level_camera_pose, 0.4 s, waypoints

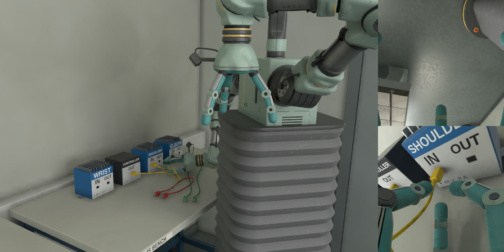R -104 575 1682, -98 16 15, 21 89 41, 25, tips 0 -20 146, 17 10 147, -18 10 146. L 98 142 751, 0 100 0, -19 0 98, 142, tips 0 82 147, 71 -41 147, -71 -41 147. Base. Camera 627, 0 22 98, 100 -1 0
R474644670402516515521589541025t500500500i500500500m500500500 L524536438500600500481500598142t500500500i500500500m500500500 B500500500

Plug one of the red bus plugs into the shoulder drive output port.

R488632671401512503512579560024t500499500i499500500
